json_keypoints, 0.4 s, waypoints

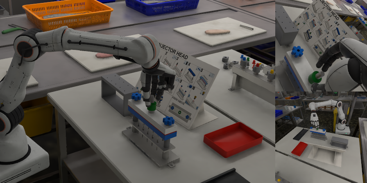R 477 -408 1077, 1 1 -100, 94 33 1, 45, tips 21 34 176, 33 100 178, 9 100 178, -14 57 90, -30 56 83. Base. Camera -518 -1332 1811, 62 63 -46, 72 -69 4
{"arm": {"points": [475.9, -408.2, 1197.0, 446.3, -418.2, 1076.7, 507.3, -396.9, 1077.3], "thumb": [21.3, 33.9, 176.3], "index": [33.2, 99.8, 177.7], "middle": [9.1, 99.8, 177.6], "ring": [-14.1, 57.3, 90.1], "little": [-30.3, 56.0, 82.7]}, "base": [0.0, 0.0, 0.000]}

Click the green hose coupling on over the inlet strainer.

{"arm": {"points": [476.0, -408.2, 1194.2, 446.4, -418.3, 1073.9, 507.5, -396.9, 1074.5], "thumb": [21.5, 33.9, 176.3], "index": [33.2, 100.7, 177.7], "middle": [8.9, 99.9, 177.7], "ring": [-14.1, 57.3, 93.1], "little": [-30.2, 55.0, 84.3]}}
